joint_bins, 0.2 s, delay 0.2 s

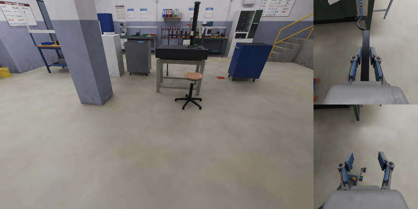R joints 115 75 -106 144 -117 68 66, 422 -242 1171, 65 14 -75, 19 -98 -2, 68. L joints 39 43 -33 124 -154 87 45, 559 237 1124, 79 -1 -62, 0 -100 0, 21. Torso joints 464. Base. Camera 564 -998 1459, 26 -80 -54, -95 -31 0

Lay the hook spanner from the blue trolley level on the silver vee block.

128 127 128 127 128 128 128 180 128 128 128 127 128 127 128 0 128 132 86 116
